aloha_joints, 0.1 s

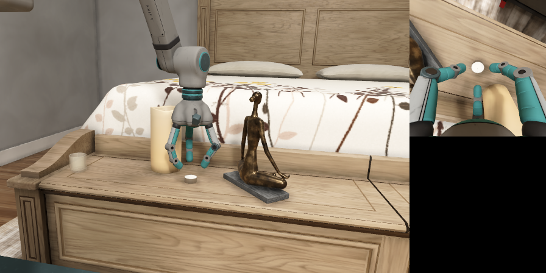R joints 19 68 22 61 0 29 -100, 552 -259 486, 0 0 -100, 17 99 0, 62, tips 0 -41 179, 36 21 179, -36 20 179. Camera -295 -468 762, 96 19 -23, 20 -98 3
[0.338, 1.189, 0.384, 1.062, -0.001, 0.506, -1.738, 0.34, 0.000, -0.041, 0.179, 0.036, 0.021, 0.179, -0.036, 0.020, 0.179]

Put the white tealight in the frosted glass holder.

[0.339, 1.235, 0.376, 1.024, -0.001, 0.506, -1.739, 0.33, 0.000, -0.040, 0.179, 0.034, 0.020, 0.179, -0.034, 0.019, 0.179]
